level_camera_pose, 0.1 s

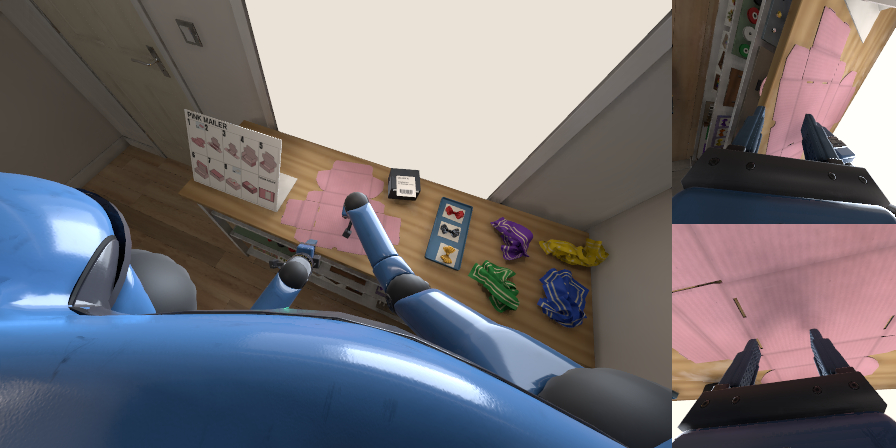R 79 846 479, 7 94 33, -98 0 21, 70. L -84 795 316, 12 77 62, 13 -63 76, 52. Camera 883, 0 88 47, 100 0 0
R520711370507594533402500521070 L479699329512577562513437576052

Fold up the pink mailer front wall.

R519712370507594533402500521070 L479699328513577563515436575055
